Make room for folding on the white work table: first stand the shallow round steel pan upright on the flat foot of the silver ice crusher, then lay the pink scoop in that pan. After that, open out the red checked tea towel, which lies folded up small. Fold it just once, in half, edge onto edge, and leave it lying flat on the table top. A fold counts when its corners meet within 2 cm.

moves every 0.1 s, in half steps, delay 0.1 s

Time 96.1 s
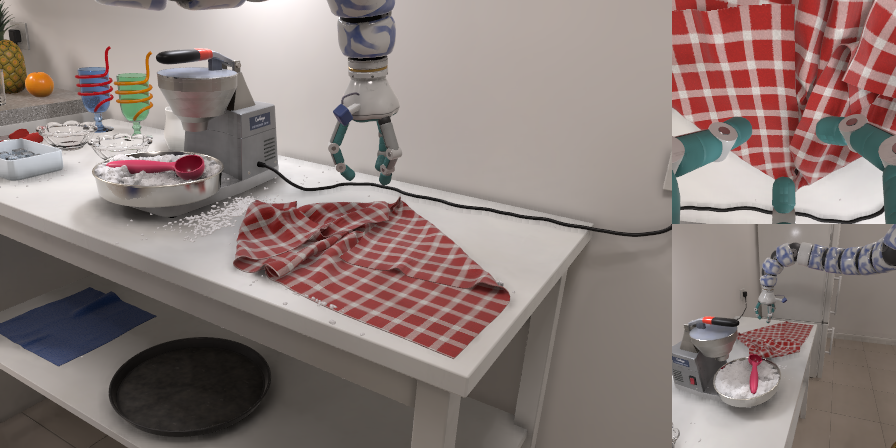C521 R515569486507600506445499584052t500466646i530517646m471517646e476493425

R443466403489492512500e503482412
R455470418491494511500e500496428
R463476435493494509500e499510448
R477482457e498512465
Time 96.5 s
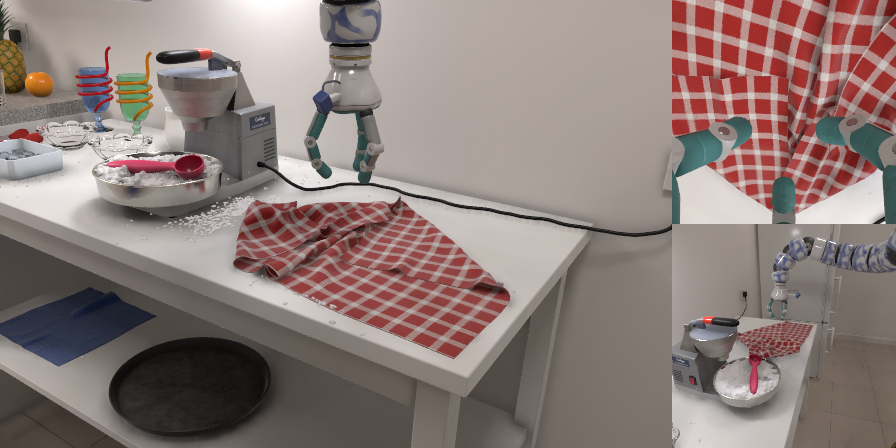C521 R506564471502600501441501581052t500466646i530517646m471517646e476491412

hold
hold
R499496496
hold
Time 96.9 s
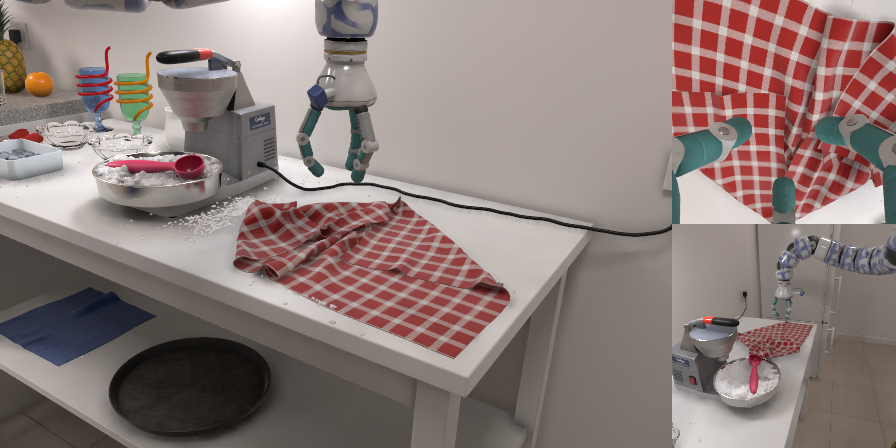C521 R505563469501600500440501580052t500466646i530517646m471517646e476492410

hold
R513496489t500497500i502501500m497502500e502510495
R528494476t500485500i513507500m487508500e507514489
R550492460t500477500i520512500m480512500e513514483
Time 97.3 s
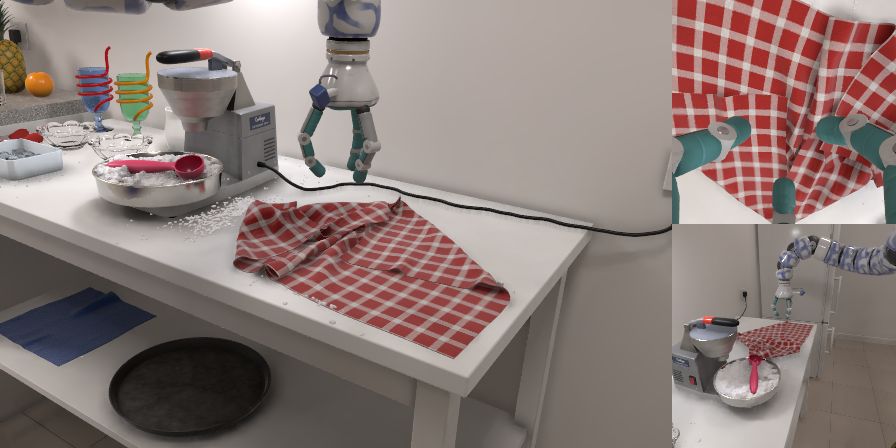C521 R507563467500600500441500580061t500461647i533519646m467519647e476493409

R568490445m483510500e518512479
R579488435i510506500e523504475
R585488428e528494476
R585488428
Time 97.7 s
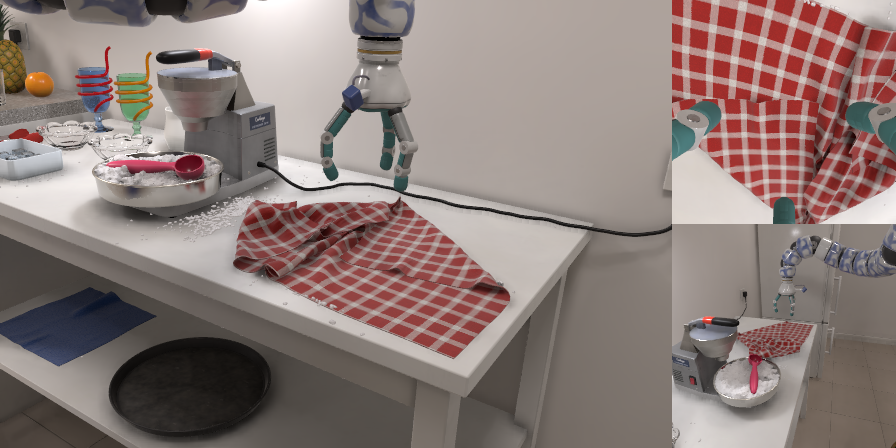C521 R520561458500600500440500580099t500443646i549529647m450529647e480494406

R579488435
R564488446
R547492458
R525494474
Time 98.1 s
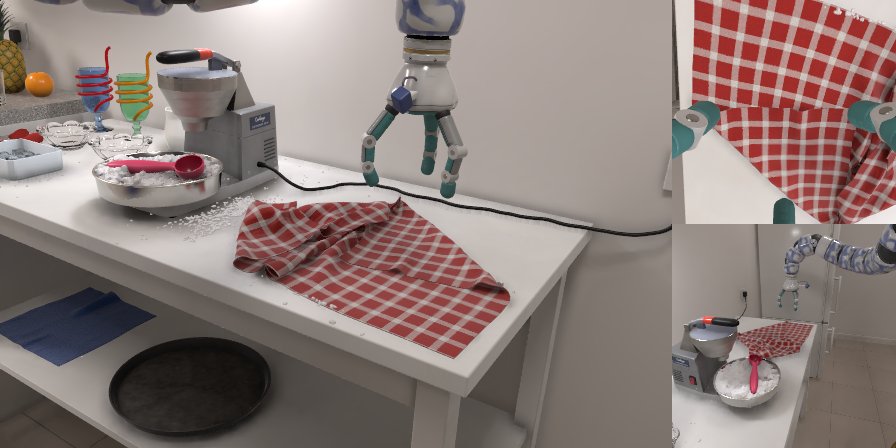C521 R532560448500600500441500580100t500442646i550529647m450529647e484491403

R511496488
hold
hold
hold
hold
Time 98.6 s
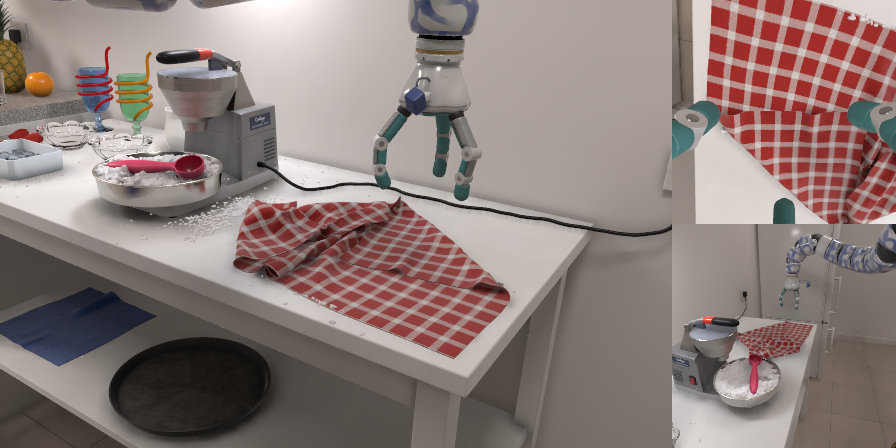C521 R533560447500600500441500580100t500442646i550529647m450529647e484491403

R496504501e502506499
R496518501e502518499
R496536499e501536502
R497554499e501552502
R497566499e499564503
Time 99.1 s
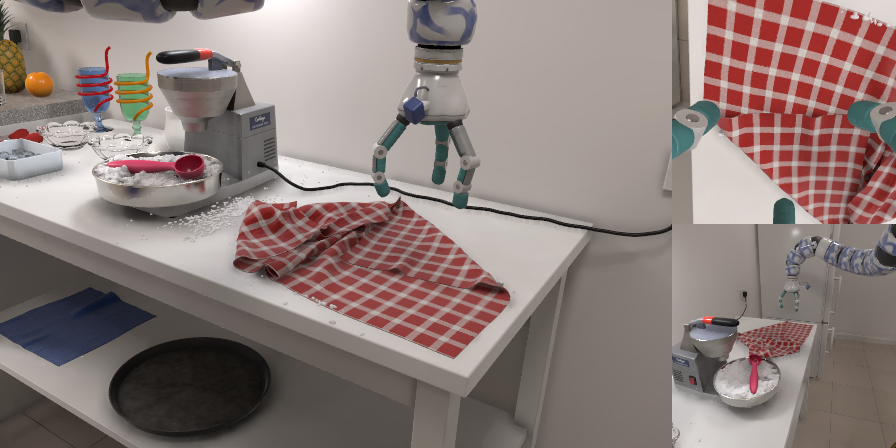C521 R533566447500600500441500580100t500442646i550529647m450529647e484496403

R498566501e501568502
R497564499e501566502
R497560499e500564500
R497560499e500562500
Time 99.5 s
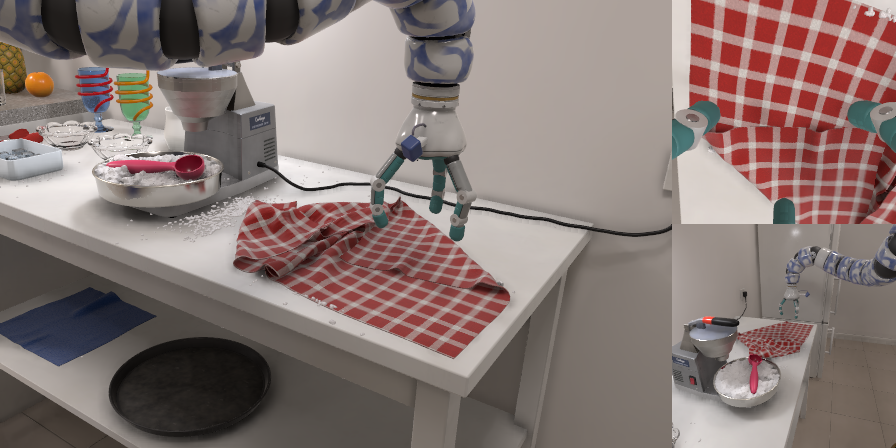C521 R533576447500600500441500580100t500442646i550529647m450529647e484506403

R497556499e500558500
R497550499e500554500
R497544499e502546499
R498540501e504546499
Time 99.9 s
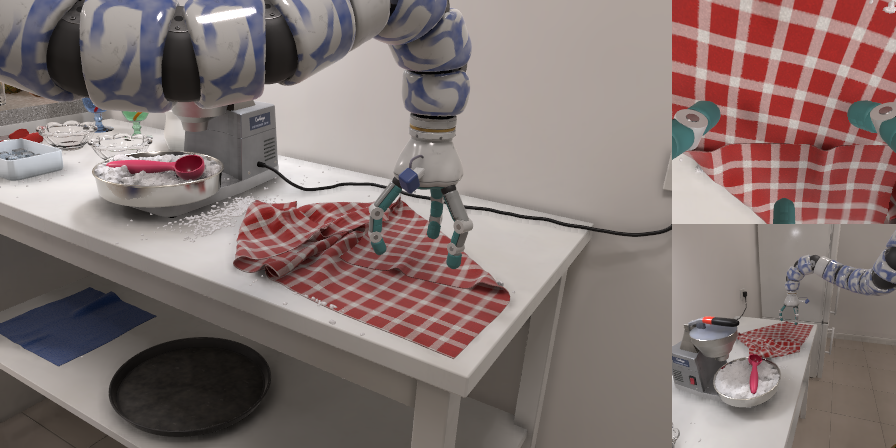C521 R533585447500600500441500580100t500442646i550529647m450529647e484515403

R496536501e504544499
R496524501
hold
R497500499
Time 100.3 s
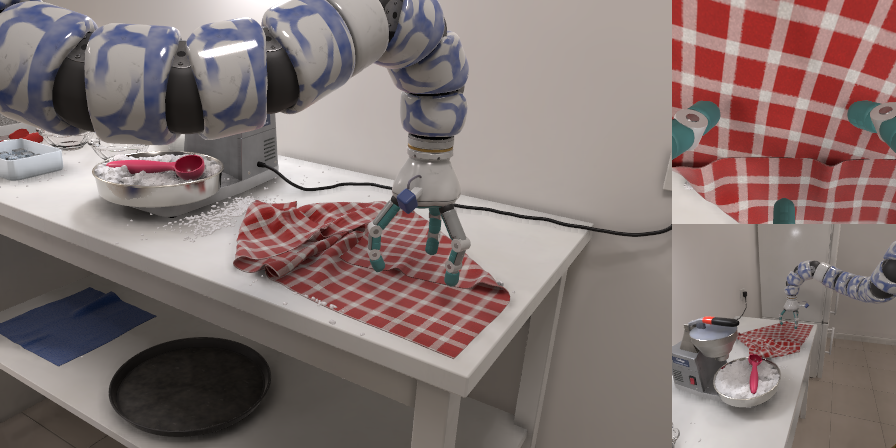C521 R533590447501600500441500580100t500442646i550529647m450529647e484521403

hold
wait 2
R498512501
R498524501501500502500
R498534501
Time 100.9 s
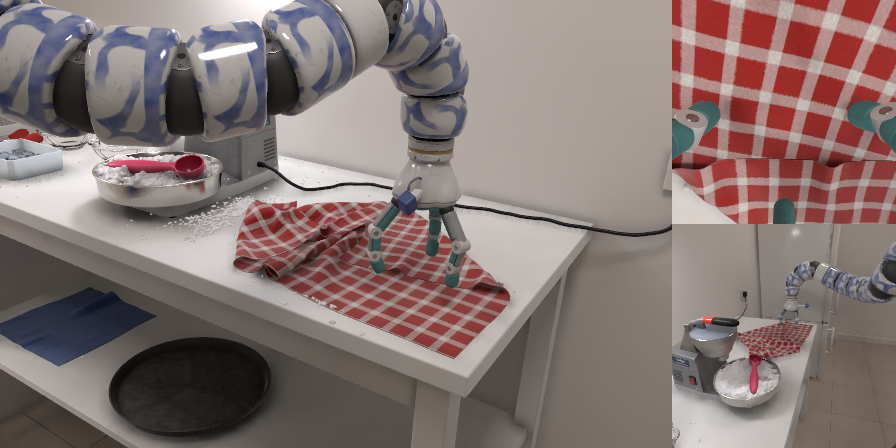C521 R533592447500600500440500580100t500442646i550529647m450529647e484522403

R497534499
R497532499
R497528499
hold
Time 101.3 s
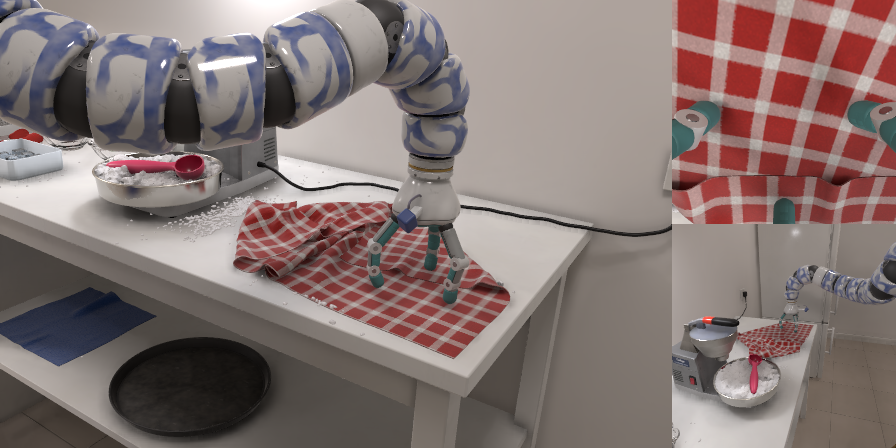C521 R533597447499600500441499580100t500442646i550529647m450529647e483525404

R497508499
hold
hold
R508502487
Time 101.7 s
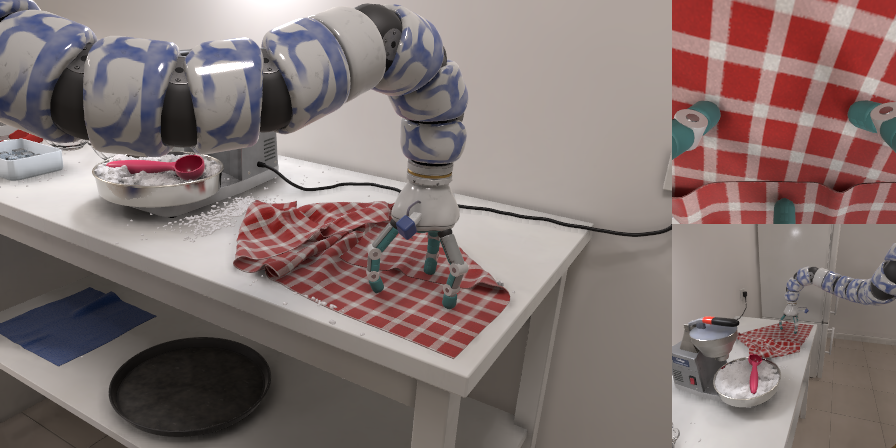C521 R533598447500600501441499580100t500442646i550529647m450529646e483526404

R519502474498496501500
R527502463497494499500
R530502458497494499500m499498501
R531502455497494499500
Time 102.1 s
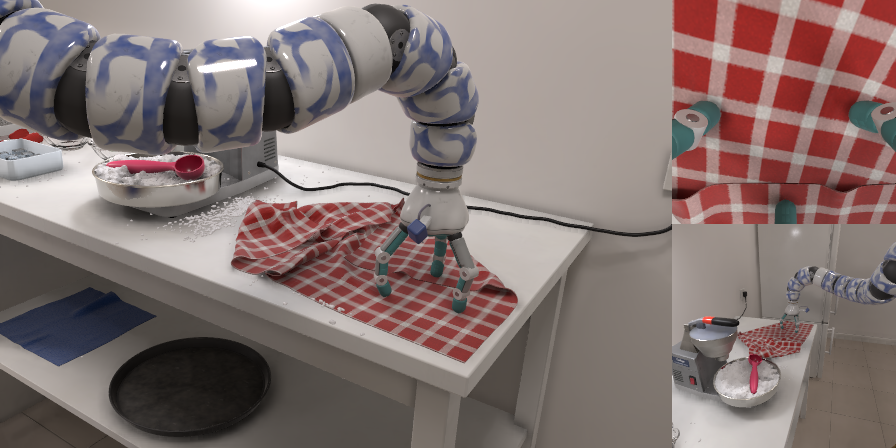C521 R537598443500600501438499579101t500442646i550530647m449531646e484525403

R532502453498494501500m500497501
R531502455498494501500i500498500m501496501
R529502460497494499500m502495501
R519502474
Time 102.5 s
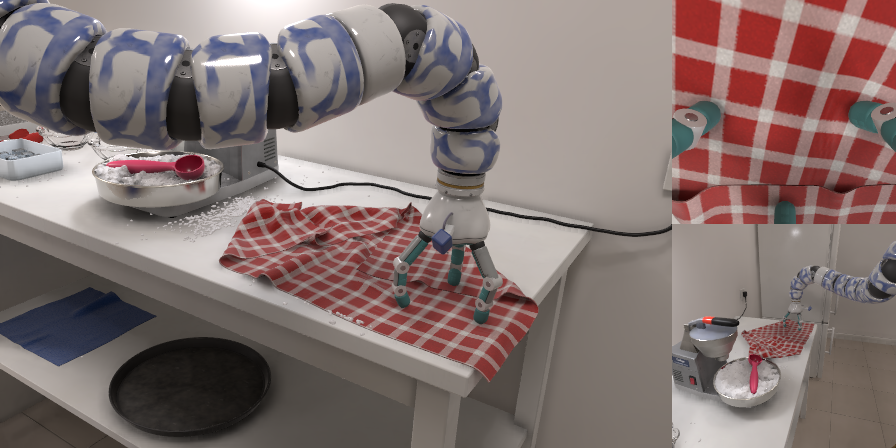C521 R543598436499600501436499577101t500443646i550529647m448531647e486524401

R509502484t500499500m503495500
Ri501499500e502512506
Rm503496500
hold
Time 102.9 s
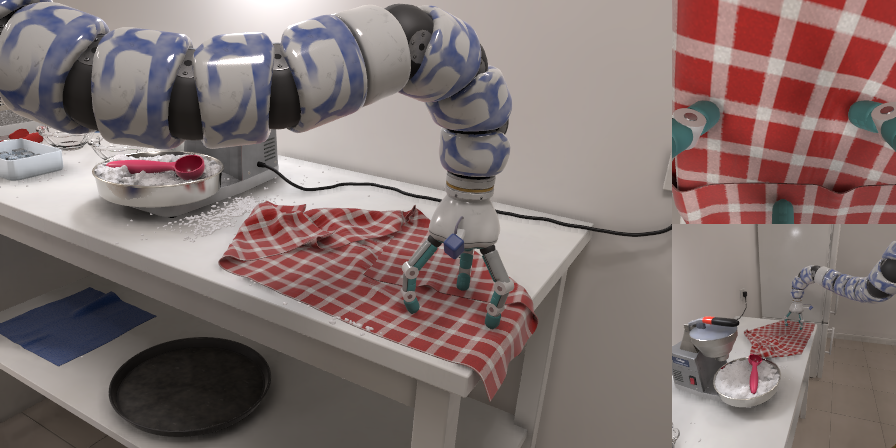C521 R544598435500600501435499576101t500442646i551529646m449528646e487525401

Rm503497501
Rm503498501
Rt500503500i496497500m506497500
R497492499t500512500i489494500m512494500
